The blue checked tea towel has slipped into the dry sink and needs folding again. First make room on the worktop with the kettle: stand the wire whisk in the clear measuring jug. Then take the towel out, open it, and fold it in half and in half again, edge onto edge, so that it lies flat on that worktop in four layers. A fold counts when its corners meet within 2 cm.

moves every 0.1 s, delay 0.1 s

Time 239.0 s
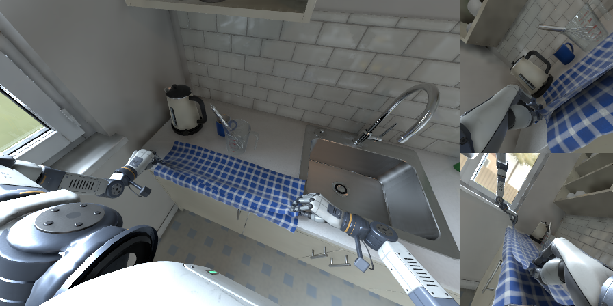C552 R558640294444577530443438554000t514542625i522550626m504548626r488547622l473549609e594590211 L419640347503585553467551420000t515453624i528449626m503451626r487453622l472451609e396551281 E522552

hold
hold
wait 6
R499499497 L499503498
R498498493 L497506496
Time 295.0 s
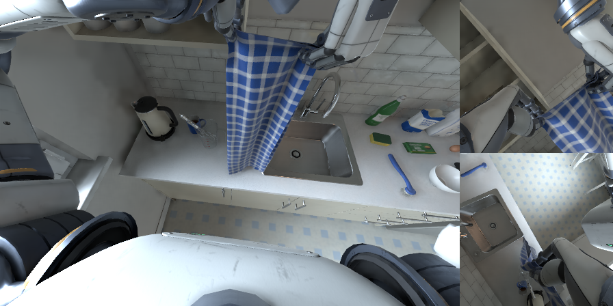C561 R541541328481572567519570431000t514539625i522549625m503548626r487547622l473549609e589513275 L501534330517585550472553420000t517465625i523451625m504453626r487453622l472451609e420522299 E507561

R502516520503502500500 L502517520
R502519521503502501500e501507504 L502520521501500499500
R502521519503502501500e502507503 L502521520
R502522517503502501500 L501522518
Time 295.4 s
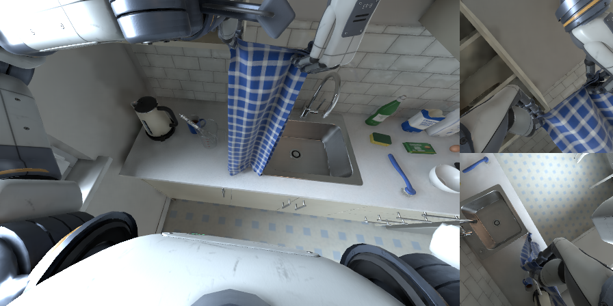C561 R542549336483568571516573434000t514539625i522549625m503548626r487547622l473549609e589516277 L502542339518585551473553420000t517465625i523451625m504453626r487453622l472451609e420528301 E507561

R502524515503502501500 L501524516502500500500
R502525515504502501500 L502525515502500499500
R502525514504503500500 L502525514502500499500
R502526512503503500500 L501526513
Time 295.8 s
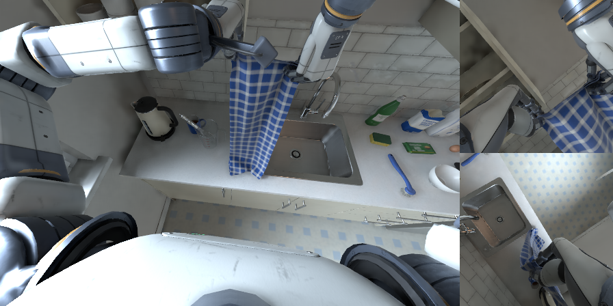C561 R543559342484565574514576437000t514539625i522549625m503548626r487547622l473549609e590520278 L503552345518583552473555421000t517465625i523451625m504453626r487453622l472451609e419534302 E507561

R501523511503502501500 L501523511502500499500e498512500
R501518509503502501500e502507501 L501518509
R501510505e501501500 L500510505
R500503501 L500503502
